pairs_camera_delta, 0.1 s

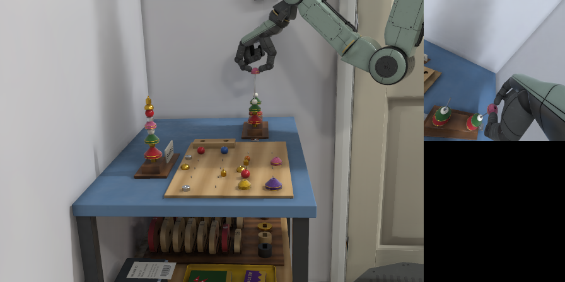R 136 -215 1459, 4 96 29, -90 -9 43, 11, tips 22 35 129, 24 75 131, 8 54 76, -13 52 68. Base. Camera 1155, -4 -96 -29

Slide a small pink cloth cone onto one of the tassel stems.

position x=+0 y=+2 z=+1 grip=-11 thumb thumb_x=+0 thumb_y=+3 thumb_z=-2 index index_x=+1 index_y=-4 index_z=-2 middle middle_x=+0 middle_y=-1 middle_z=+1 ring ring_x=+0 ring_y=-1 ring_z=+0 | base forward=+0 left=+0 turn_left=+0.0
